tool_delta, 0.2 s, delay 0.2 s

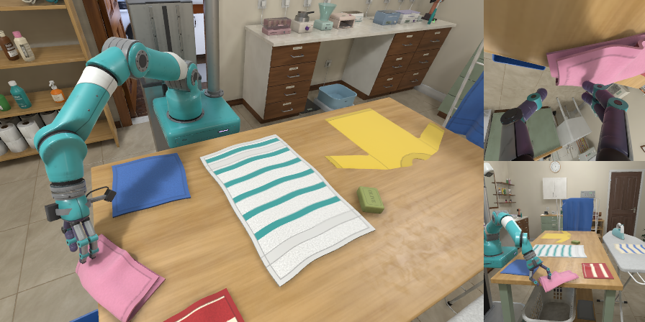R -324 521 275, 7 87 -50, 81 -34 -47, 49, tips 0 -32 122, 10 31 124, -10 31 123. Camera 542, 3 67 75, 100 -5 0

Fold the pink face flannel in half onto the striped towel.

R505497511471509512501t500501500i500500500m500500500
